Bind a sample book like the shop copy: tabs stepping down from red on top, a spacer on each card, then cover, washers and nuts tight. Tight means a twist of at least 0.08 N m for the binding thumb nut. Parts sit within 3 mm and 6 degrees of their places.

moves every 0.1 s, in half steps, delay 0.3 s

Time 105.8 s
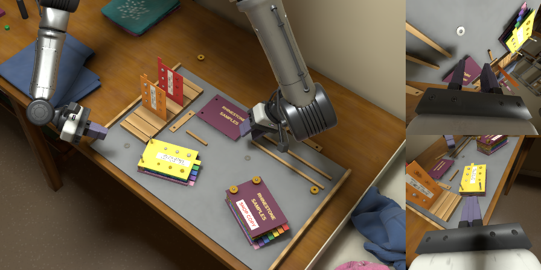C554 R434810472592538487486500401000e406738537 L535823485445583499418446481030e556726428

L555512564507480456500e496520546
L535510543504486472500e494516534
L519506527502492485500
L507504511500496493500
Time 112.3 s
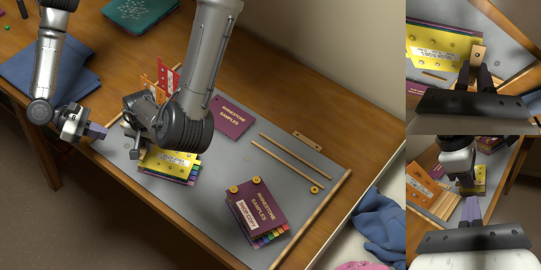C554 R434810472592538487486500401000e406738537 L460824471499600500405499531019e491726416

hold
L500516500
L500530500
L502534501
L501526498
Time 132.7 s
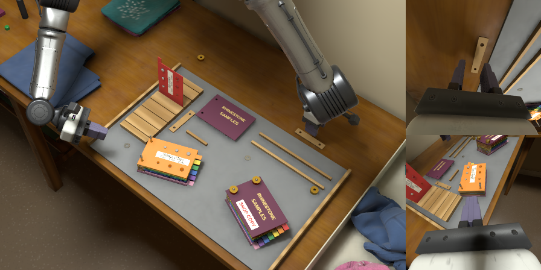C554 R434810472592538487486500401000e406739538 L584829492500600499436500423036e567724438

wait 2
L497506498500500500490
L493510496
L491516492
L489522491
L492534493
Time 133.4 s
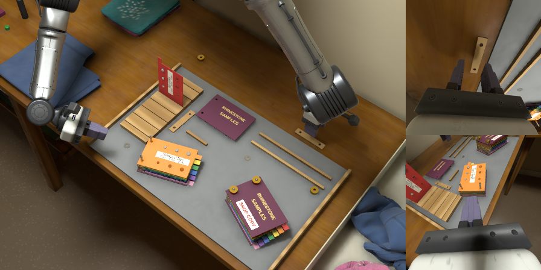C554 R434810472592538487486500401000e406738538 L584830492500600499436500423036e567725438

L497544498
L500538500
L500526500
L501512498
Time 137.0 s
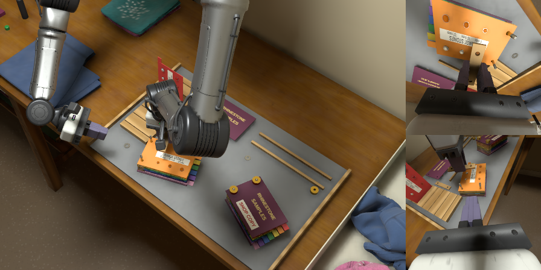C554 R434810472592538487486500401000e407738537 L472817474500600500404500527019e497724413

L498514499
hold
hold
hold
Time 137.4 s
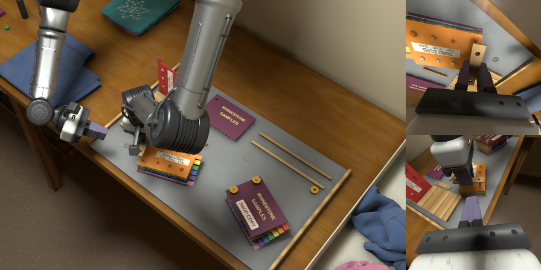C554 R434810472592538487486500401000e407738537 L460820472500600500405500531019e489724415

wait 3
L501502498
L502504497498500499500
L502508497
L501512498
L500514500
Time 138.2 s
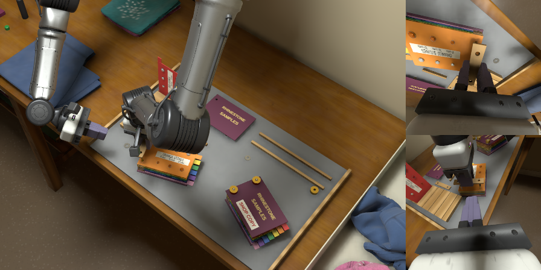C554 R434810472592538487486500401000e407738537 L460821472499600500405499530019e489724415

L502512501
L502508501
hold
hold
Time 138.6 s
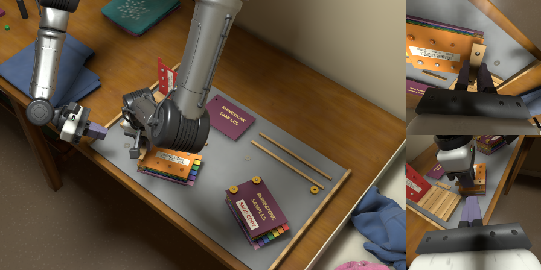C554 R434810472592538487486500401000e407738537 L460823471500600499405500530019e489725416

hold
L501512498
L501524498
L501526498
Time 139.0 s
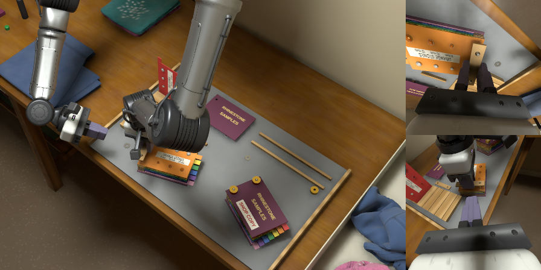C554 R434810472592538487486500401000e407738537 L460824472500600499405500530019e489725417

L500520500
L500512500
hold
hold
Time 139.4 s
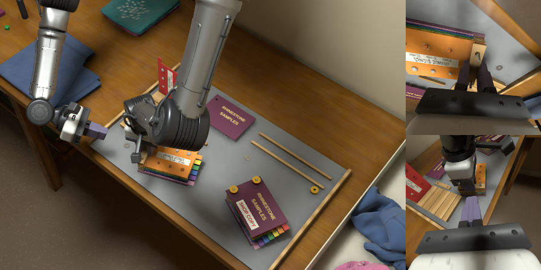C554 R434810472592538487486500401000e407738537 L460828471500600499405500530019e489727419

hold
L500498500499500502514
L500500500499500502510
hold
hold
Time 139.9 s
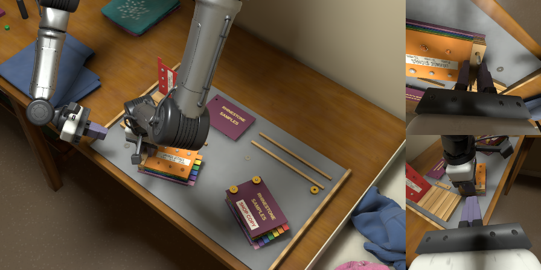C554 R434810472592538487486500401000e407738537 L460829471500600499405500530019e489727420

hold
hold
hold
hold
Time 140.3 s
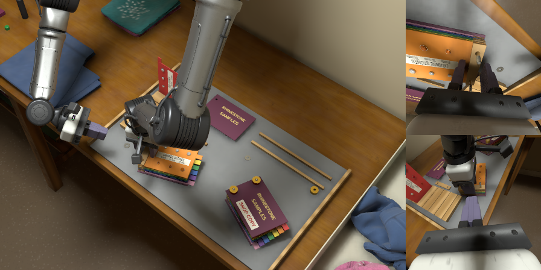C554 R434810472592538487486500401000e407738537 L461829471499600499405500530030e489728420

L500482500
L502460501500498500500
L509434505498488499500e507478467
L519414515498474499500e519480467
L530406536496456500500e534496481
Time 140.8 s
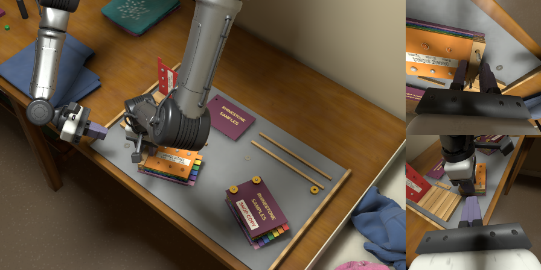C554 R434810472592538487486500401000e407738537 L460827471499600499405499530029e490727419

L541412556493440500495e545518505
L545428582493434500500e542540536
L541444600492432502500e533556563
L534456612490432501505
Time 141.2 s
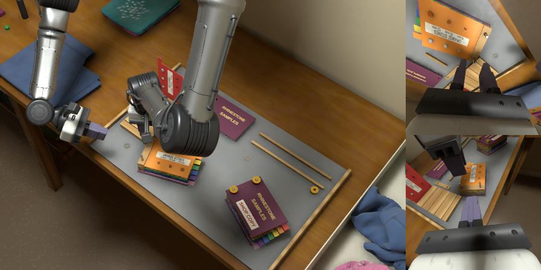C554 R434810472592538487486500401000e406738538 L465809476500600496400500507029e494724413

L526462619493432500500
L517468618493436500500
L511472613493440500500
L505476602495454501500
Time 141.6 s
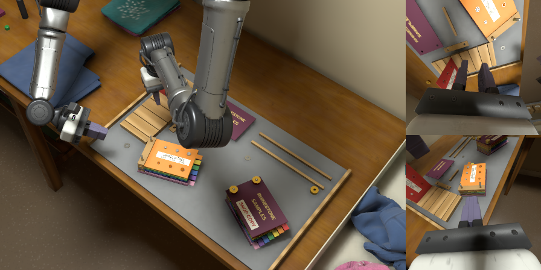C554 R434810472592538487486500401000e406739538 L474797498502600491409498459024e501734425

L502480584496470500500
L500486560497484501500
L500492537
L502496517500498500500
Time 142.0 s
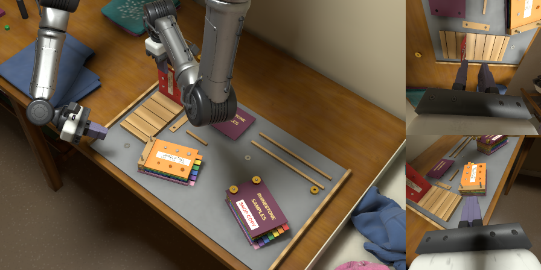C554 R434810472592538487486500401000e406739537 L476791521506599488431495427024e505745448

hold
L500500500
hold
hold
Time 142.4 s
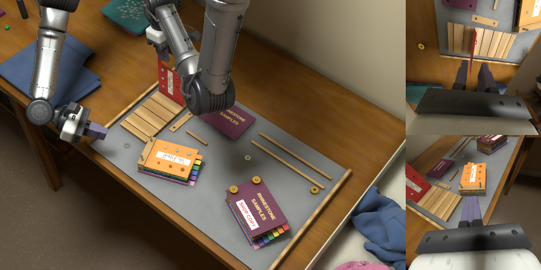C554 R434810472592538487486500401000e406739538 L476790528506599487435494424024e504747458

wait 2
L500508500
L500518500500498500500
L501534498500496500500e502498497
L502550497e503498495
L503560495e506500497
L506560497502500501476e507502500
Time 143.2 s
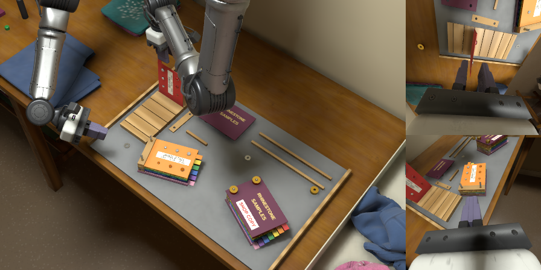C554 R434810472592538487486500401000e406739538 L476792527506599487436494424024e505747458

L505546496
L502530497
L499514497
hold
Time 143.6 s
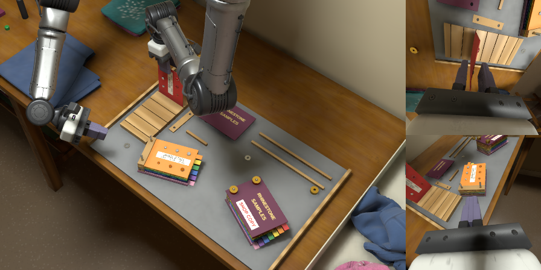C554 R434810472592538487486500401000e406738537 L476803527507599488437495423024e505747458

hold
hold
hold
hold
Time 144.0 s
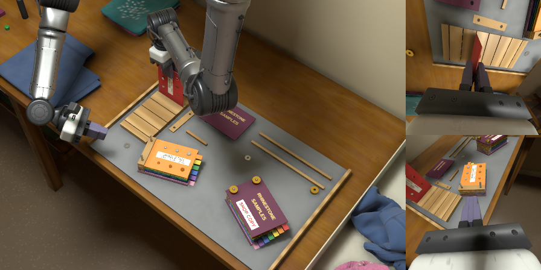C554 R434810472592538487486500401000e406738537 L477807526506599488437495423004e506747458

hold
L502482501500500500500
L503464502
L504454493501504503500
L503452479502512508500
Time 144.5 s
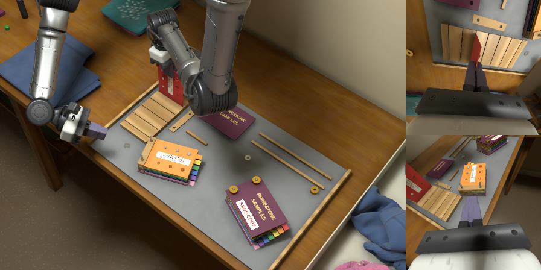C554 R434810472592538487486500401000e406738537 L477807526506599488437494423001e506747458

L505458455504526521500
L508466435509538533500
L509478420510544543500e513456378
L509484417510546547500
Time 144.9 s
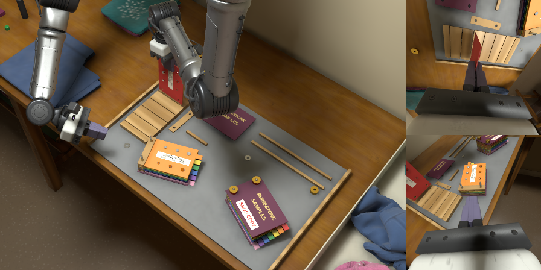C554 R434810472592538487486500401000e406738537 L477798524503599488434493425001e506747454

L510492418508544551500
L513498417507538552500e566438397
L515504414502534557500e609438420
L516508412497530561500e622440441
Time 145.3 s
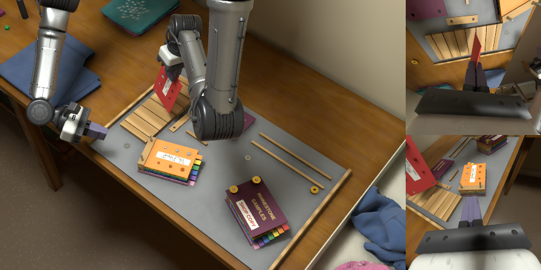C554 R434810472592538487486500401000e407738537 L479793509472596498419475447001e509738431

L518516413491526559500
L515524418487522559500
L512530424481520561500e536482493
L515534430475518559500e510502506
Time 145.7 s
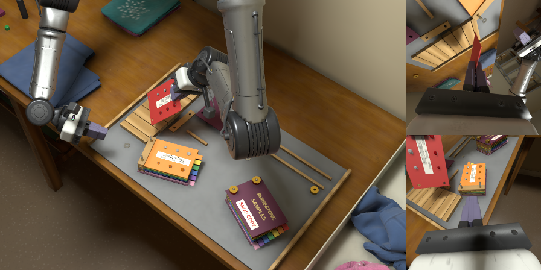C554 R434810472592538487486500401000e406738537 L481794491437577511425443467001e529725413

L515540435471516557500
L514544444472516553500e502530533
L515550453478512538500e500534539
L515554462487508523500
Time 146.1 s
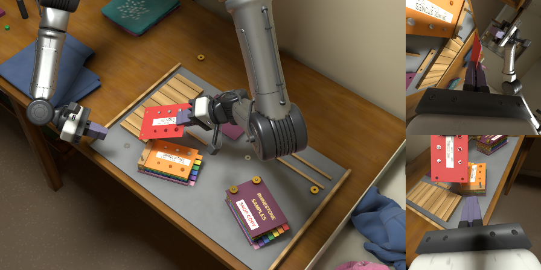C554 R434810472592538487486500401000e406738538 L484800474412546515453413487001e537721410

L507546476494502510500
L502534492
L500518500
hold
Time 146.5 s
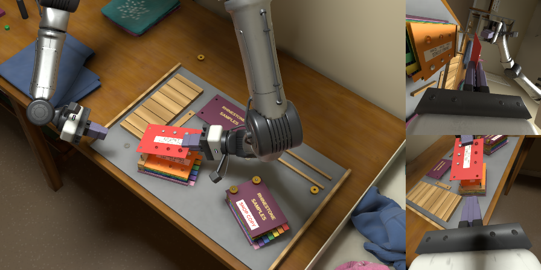C554 R434810472592538487486500401000e406738537 L487810463404521518479402505001e536727418

hold
hold
hold
hold
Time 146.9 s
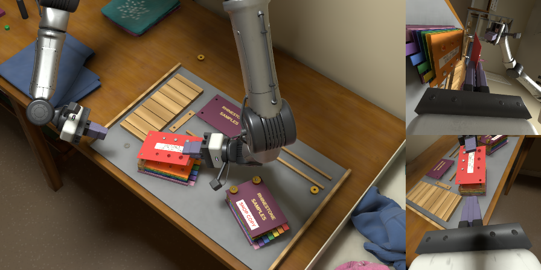C554 R434810472592538487486500401000e406738537 L488815462404520518481402505001e535730421

hold
L500504500500502500500
L500508500
L499514502
L501518503
L498518503499500495500
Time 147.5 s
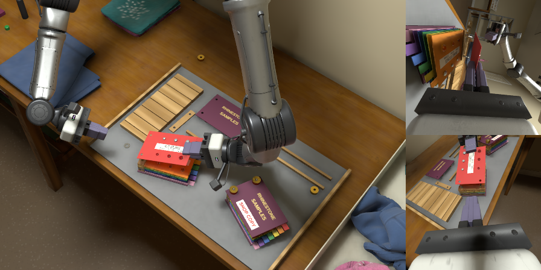C554 R434810472592538487486500401000e406738537 L488815462404520518480402506001e535730421

L497514501497500489500
L496508500496500491500
L497506501497500494500
hold
